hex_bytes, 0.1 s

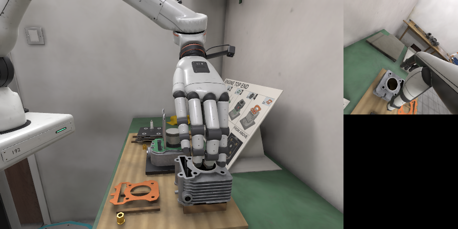R 78 174 385, -2 100 1, 10 1 -99, 134, tips 21 -12 176, 30 143 179, 5 144 178, -18 145 173, -40 144 148. Base. Camera 1144, 0 28 96, 100 1 0

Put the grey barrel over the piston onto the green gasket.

8017FD85D7FC806808044800800800800800800800800800800800800800800800800800800
